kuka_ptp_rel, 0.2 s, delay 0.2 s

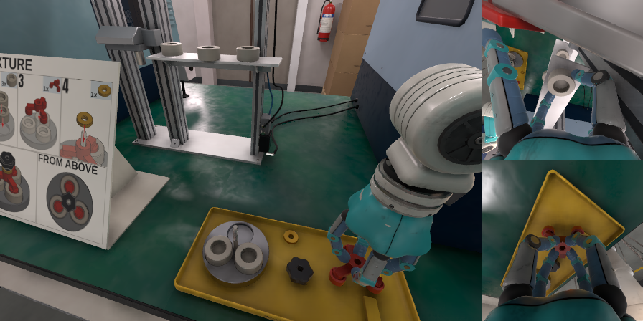R joints 58 35 -79 110 61 -82 -78, 344 -112 48, 0 0 -100, -96 27 0, 17, tips 0 -14 122, 14 0 122, 0 16 123, -16 0 123. L joints 108 44 -90 47 -67 97 87, 597 257 424, 3 -3 -100, 47 88 -1, 39, tips 0 27 124, 94 0 110, 0 -26 124, -96 0 109. Torso joints 472. Base. Head 12 36. Camera 163 18 330, 79 16 -59, 20 -98 0

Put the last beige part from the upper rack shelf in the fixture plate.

R: PTP_REL {A1 1.42, A2 0.69, A3 1.58, A4 1.86, A5 2.08, A6 -1.85, A7 1.80}
R: GRIP(2.0)
L: PTP_REL {A1 1.27, A2 5.21, A3 0.71, A4 11.71, A5 0.97, A6 -1.08, A7 6.21}
L: GRIP(19.6)
L: SET_thumb({thumb_x 0.0, thumb_y -7.5, thumb_z -7.0})
L: SET_index({index_x -4.8, index_y 0.0, index_z 3.7})
L: SET_middle({middle_x 0.0, middle_y 9.2, middle_z -10.6})
L: SET_ring({ring_x 4.8, ring_y 0.0, ring_z 2.8})
